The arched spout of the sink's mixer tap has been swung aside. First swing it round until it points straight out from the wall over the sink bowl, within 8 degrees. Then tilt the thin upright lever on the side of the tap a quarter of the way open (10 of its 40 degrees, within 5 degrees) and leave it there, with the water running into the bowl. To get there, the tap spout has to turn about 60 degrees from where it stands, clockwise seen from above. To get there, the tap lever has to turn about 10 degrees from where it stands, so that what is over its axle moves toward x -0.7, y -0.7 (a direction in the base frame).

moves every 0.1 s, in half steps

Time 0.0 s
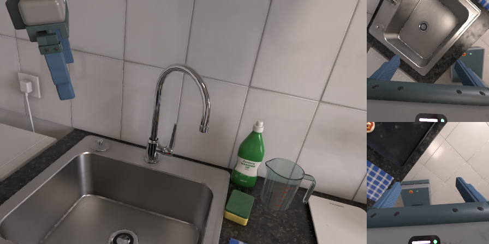C526 R612586265500600500551500414110e539565222 L458542358514597520534514407110e369456368

R499498497 L498498496500500500480
L501500503499498497500
L505504511499496494500
L509512526500492490500
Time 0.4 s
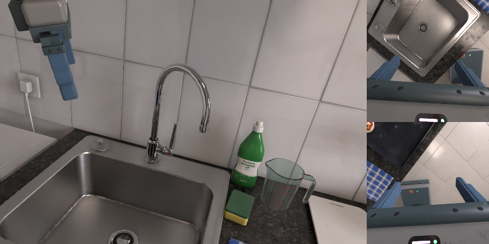C526 R612586265500600500551500414110e539565222 L459543359515597520535513407107e368460369

L513518538498490484500
L521526551499484480500
Re501498503 L533536561500480476500e483690525
Re500498500 L538536562502478475500e498646511
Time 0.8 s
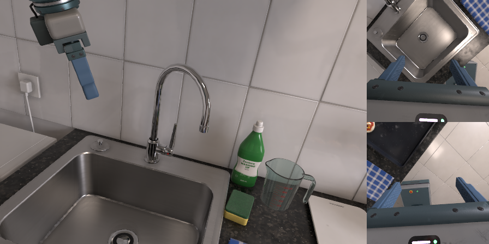C526 R611586265500600500551500414110e539565222 L464548369526594521546507411090e362491375

L533528547504480481500e512672501
L527518528503486488500e523682494
L522512517503488492500
L519510518503490492500
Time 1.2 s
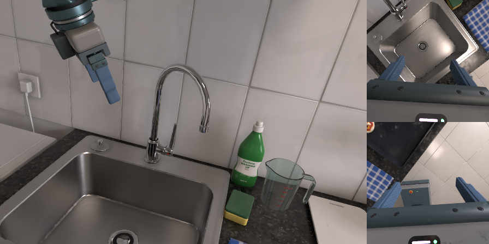C526 R612586265500600500551500414110e540565222 L470552375531592524554504416090e365520375

R497498498 L518512520503490492500
L520512521503490492500
L533518530502484489500
L552528540503476488500
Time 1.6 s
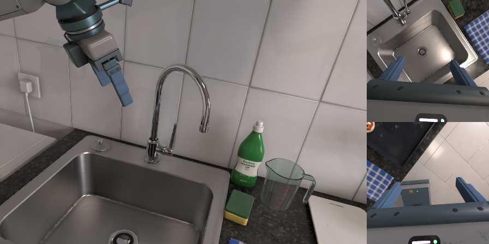C526 R612586265500600500551500414110e539565222 L475556380534590528561502421090e371537372

L569536552505470486500
L585540556505464486500
L593540559503460488500
L598540555504458491500
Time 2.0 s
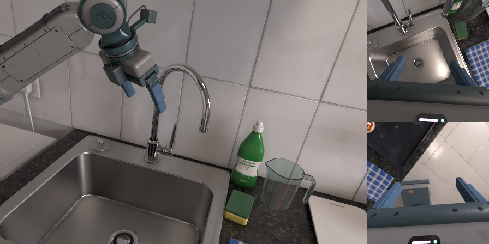C526 R612586265500600500551500414110e539565222 L490563391534587537577497436090e396567362

L600538551506458492500
L602536550506458495500
L602534550507458497500
L602534550508458498500
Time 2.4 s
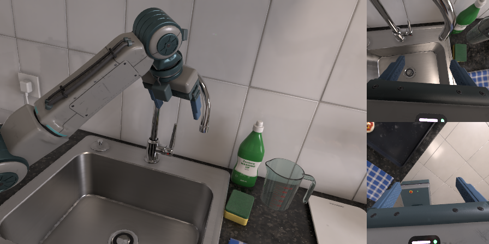C526 R612586265500600500551500414110e539565222 L509571401525585547591496458090e427580348

L597532546509460501500
L585528546509462501500
L570520540508468503500
L550514534508474503500
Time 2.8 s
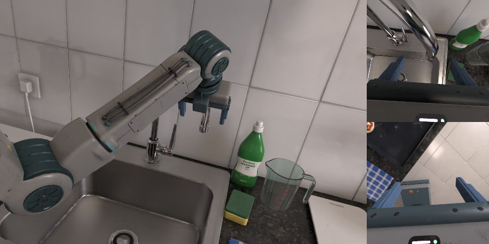C526 R612586265500600500551500414110e539565222 L524576409512583554598499479090e449578339

L532508524506482502500
hold
L504498505503496499500
hold
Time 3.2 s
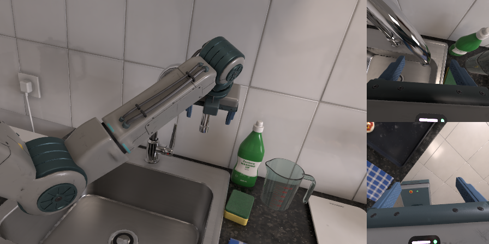C526 R612586265500600500551500414110e539565222 L527577411508582556599500485090e455576337

hold
hold
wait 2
L497494498
hold
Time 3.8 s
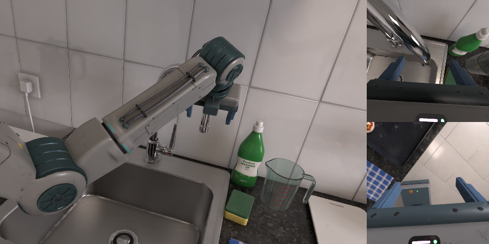C526 R612586265500600500551500414110e539565222 L527577411508582557599500485090e455576337

hold
L497496498
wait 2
L495510507500500500460
L493524517500500500460
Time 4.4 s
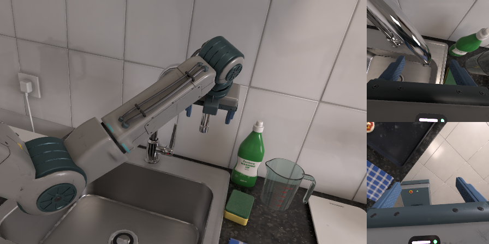C526 R612586265500600500551500414110e539565222 L526577412508582557599500485090e455576338

L493530522500500500460
L492526519
L494514513
L497504505501500498460
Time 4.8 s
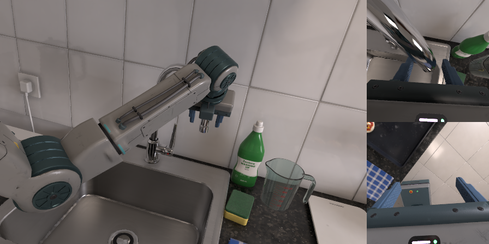C526 R612586265500600500551500414110e539565222 L525583416508582556599500485050e453576339

L498496499501500498471
hold
hold
L498496496
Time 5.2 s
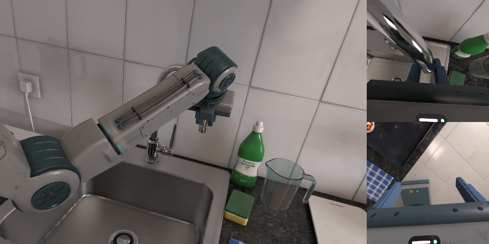C526 R612586265500600500551500414110e539565222 L525583416509582557599500485024e452576339

L488496489
L474498478
L457496464500500500497
L439498454
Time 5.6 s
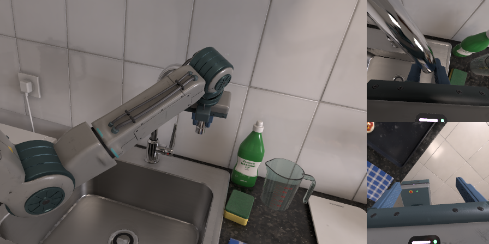C526 R612586265500600500551500414110e539565222 L522583412509582557599500485024e449579338

L422496452
L409496453
L401498461
L398498469
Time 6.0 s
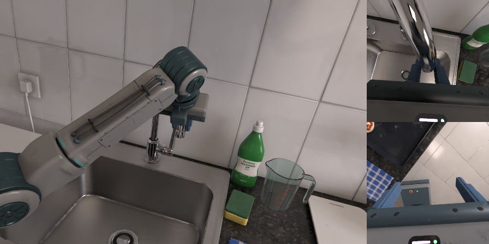C526 R612586265500600500551500414110e539565222 L508583404509582557599499485023e434585337

L395498480
L394498488
L403498497
L416498503
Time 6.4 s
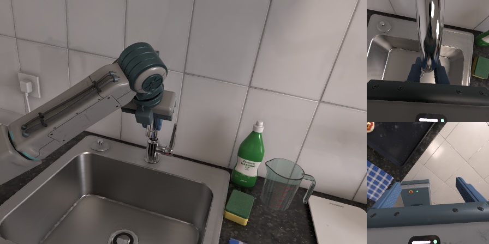C526 R612586265500600500551500414110e539565222 L490583401509582557599500485023e413585342

L436498505
L456498504
L477498501
hold
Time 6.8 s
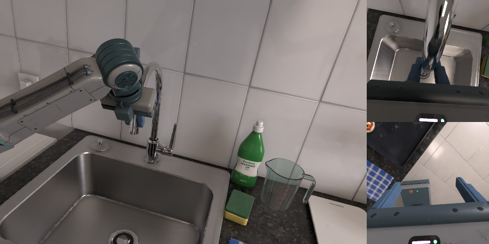C526 R612586265500600500551500414110e539565222 L481583402509582557599500485023e400581347

L497498498
hold
hold
L497498498500500500523
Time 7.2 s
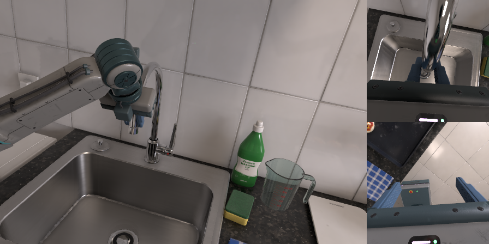C526 R612586265500600500551500414110e539565222 L481583403509582557599500485023e400581348

hold
hold
hold
hold
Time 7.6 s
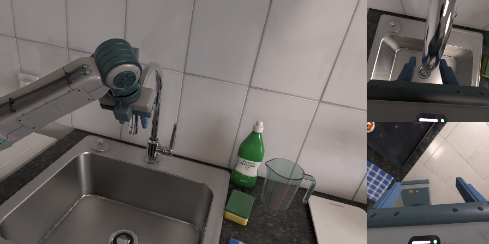C526 R612586265500600500551500414110e539565222 L480583403509582557599500485046e399581348

hold
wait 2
L499496494500498500500
L496500488499496502500
L496506478496494502500
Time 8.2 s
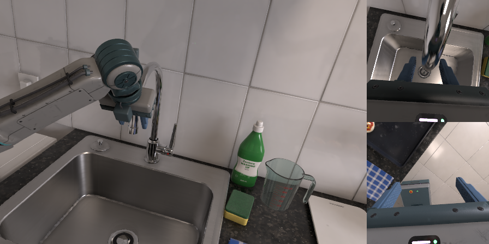C526 R612586265500600500551500414110e539565222 L480583402507582556599500487046e400581347

L498522457491490503500
L506540441486484503500
L526562440483476503500
L553576454485468504500
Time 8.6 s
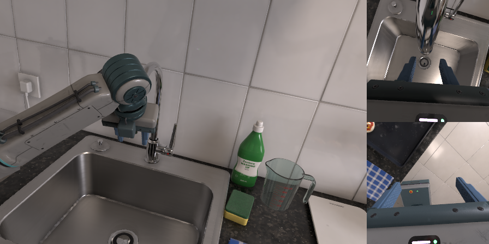C526 R612586265500600500551500414110e539565222 L483592393500587549600501498046e407587339

L578568492491462506500
L591550530500462510500
L587530571509468508500
L576518598514476507500
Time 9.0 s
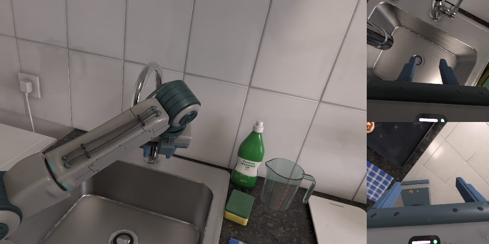C526 R612587265500600500551500414110e539565222 L498601400485587548598507520046e432590330

L562514615518482502500
L555514622519486501500
L545518625520486499500
L535518626518488498500
